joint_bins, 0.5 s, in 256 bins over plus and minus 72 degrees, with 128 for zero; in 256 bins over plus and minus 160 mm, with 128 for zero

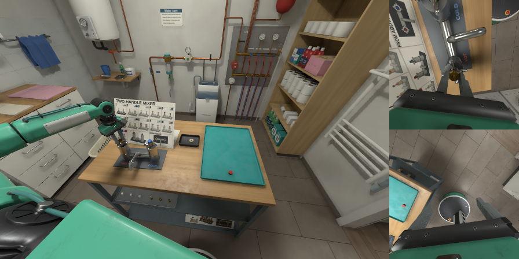R joints 100 83 -83 123 -79 103 -104, 420 -420 1142, 0 0 -100, -57 -82 0, 110. L joints 39 87 -46 100 87 -84 -87, 468 596 977, 0 0 -100, -99 14 0, 25. Torso joints 686. Base. Camera 133 30 1486, 71 26 -65, 35 -94 0

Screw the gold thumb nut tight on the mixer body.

128 128 128 128 128 128 128 255 127 128 129 129 127 128 37 43 128 128 128 128
